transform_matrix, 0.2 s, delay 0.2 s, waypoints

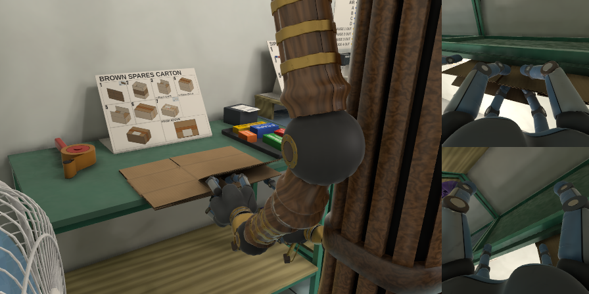R 430 -132 668, 99 -4 -11, 11 18 98, 195, tips 0 -110 179, 110 0 179, 1 110 178, -110 0 179. L 431 72 801, 95 -32 -3, 20 68 -71, 36, tips 0 28 179, 28 0 179, 0 -27 179, -28 0 179. Base. Camera -430 645 1296, 79 -52 -33, -54 -84 1
right matrix: 0.025 0.113 0.993 0.430 0.983 0.176 -0.045 -0.132 -0.179 0.978 -0.107 0.668; gripper: 0.195; thumb: 0.000 -0.110 0.179; index: 0.110 0.000 0.179; middle: 0.001 0.110 0.178; ring: -0.110 0.000 0.179
left matrix: -0.249 0.205 0.947 0.431 -0.662 0.677 -0.321 0.072 -0.706 -0.707 -0.033 0.801; gripper: 0.036; thumb: 0.000 0.028 0.179; index: 0.028 0.000 0.179; middle: 0.000 -0.027 0.179; ring: -0.028 0.000 0.179
base: 0.000 0.000 0.000

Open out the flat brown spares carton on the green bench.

right matrix: 0.030 0.125 0.992 0.429 0.983 0.174 -0.052 -0.132 -0.179 0.977 -0.118 0.669; index: 0.109 0.000 0.179; middle: 0.001 0.110 0.179; ring: -0.109 0.000 0.179
left matrix: -0.249 0.205 0.947 0.431 -0.662 0.677 -0.321 0.072 -0.707 -0.707 -0.033 0.801; gripper: 0.012; thumb: 0.000 0.017 0.178; index: 0.016 0.000 0.178; middle: 0.000 -0.016 0.178; ring: -0.016 0.000 0.178
base: 0.001 0.000 0.000
